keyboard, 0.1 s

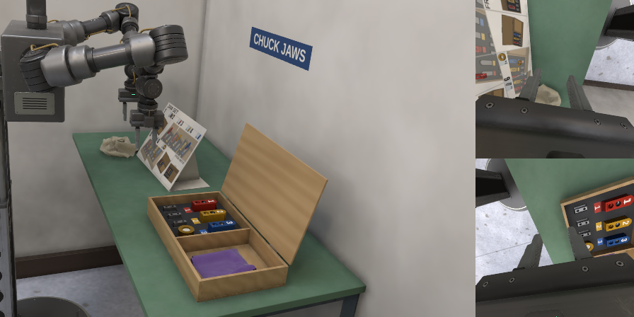R -256 597 1615, 0 100 -1, 94 1 34, 45. L -376 617 1974, 1 100 0, -94 1 -34, 45. Base. Camera 880, 4 35 93, 99 -12 0

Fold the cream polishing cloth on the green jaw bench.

L> d1 r1 s1 x1 B -1 0 1.6
